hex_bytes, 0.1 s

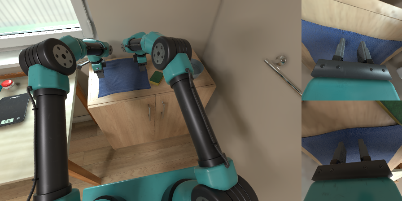R -60 651 757, 0 100 -1, 25 -1 -97, 35. L -319 649 691, 0 100 -1, -25 0 97, 35. Camera 692, 0 80 59, 100 0 0

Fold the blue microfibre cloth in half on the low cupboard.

7FE803858800800800A028098038548008008009FE
